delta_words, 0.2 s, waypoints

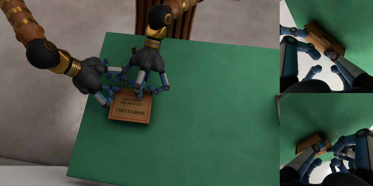R -112 640 287, 60 80 0, 79 -59 17, 24, tips 0 -9 183, 34 0 133, 0 35 132, -34 0 132. L -23 649 260, -26 65 -72, 20 76 61, 14, tips 0 -1 178, 34 0 132, 0 -34 132, -34 0 132. Base. Camera 708, -3 93 38, 100 3 0

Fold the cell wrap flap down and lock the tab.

R left 1 near 2 tipaway 3 tipright 1 open 8t500493504i500500500m500500500r500500501 L away 3 open 1t500501501i501500500m500500500r500500500
